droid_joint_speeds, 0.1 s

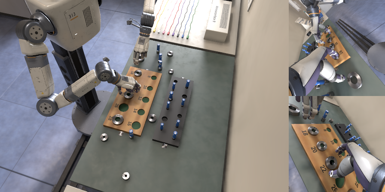R joints 22 25 -42 124 33 -82 6, 427 -35 61, 2 -1 -100, 65 76 0, 71, tips 15 4 124, 23 90 125, 6 90 125, -10 40 65, -22 39 58. L joints 24 74 -48 137 74 -49 -19, 329 185 75, 0 0 -100, -31 95 0, 73, tips 15 -3 124, 23 -90 126, 7 -90 125, -10 -41 65, -21 -39 59. Torso joints 779. Camera 921 -540 1009, -35 46 -82, 80 61 0

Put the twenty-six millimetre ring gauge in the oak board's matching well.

[0.00, -0.01, -0.01, 0.00, -0.01, -0.01, 0.01, 0.26, 0.000, 0.000, 0.000, 0.000, 0.000, 0.000, 0.000, 0.000, 0.000, 0.000, 0.000, 0.000, 0.000, 0.000, 0.000, -0.29, 0.54, -0.09, -0.11, 0.72, 0.41, -1.22, 0.24, 0.000, 0.000, 0.000, 0.000, 0.000, 0.000, 0.000, 0.000, 0.000, 0.000, 0.007, 0.013, 0.000, 0.000, 0.000, -0.001]
